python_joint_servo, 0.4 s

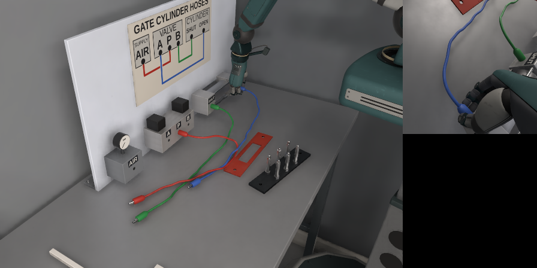R joints 2 62 87 24 -106, 612 -54 67, 24 -59 -77, -13 77 -62, 11, tips 14 35 123, 21 61 124, 4 61 124. Torso joints 860. Base. Camera -176 992 713, 58 -60 -55, -72 -69 0
arm.servo_j([0.032, 1.089, 1.518, 0.416, -1.852])
arm.gripper.move(0.011)
arm.move_thumb(0.014, 0.035, 0.123)
arm.move_index(0.021, 0.061, 0.124)
arm.move_middle(0.004, 0.061, 0.124)
torso.move(0.860)
base.move(0.000, 0.000, 0.000)

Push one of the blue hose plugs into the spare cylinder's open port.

arm.servo_j([0.030, 1.098, 1.497, 0.428, -1.851])
arm.gripper.move(0.000)
arm.move_thumb(0.015, 0.056, 0.115)
arm.move_index(0.020, 0.050, 0.120)
arm.move_middle(0.004, 0.051, 0.119)
